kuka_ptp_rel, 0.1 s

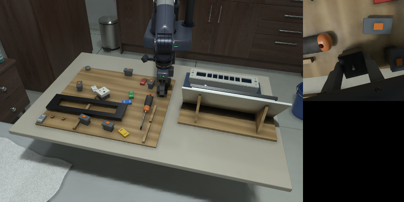R joints -6 55 69 0 56 93, 602 55 44, 0 0 -100, -100 -5 0, 43. Torso joints 492. Base. Camera 1483 125 715, -76 -10 -64, -14 99 0

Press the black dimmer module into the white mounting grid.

PTP_REL {A1 0.00, A2 -1.50, A3 -0.17, A4 0.00, A5 1.67, A6 0.00}
GRIP(32.9)
